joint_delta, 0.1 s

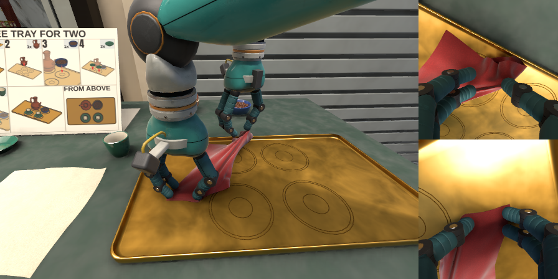R joints 95 10 -91 77 87 -71 -1, 389 116 21, 1 0 -100, 4 100 0, 32, tips 0 -25 146, 12 24 147, -12 24 147. L joints 93 24 -86 54 -86 78 0, 564 40 66, 0 1 -100, 66 -75 -1, 29, tips 0 24 145, 12 -22 147, -12 -22 147. Torso joints 481. Base. Head 14 32. Camera 194 21 257, 82 20 -53, 24 -97 0

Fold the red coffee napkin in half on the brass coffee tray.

R494498497500498506501503t500499501i500503501m500502501 L501504506495501501411519t500516501i500496500m500496500 B500500500
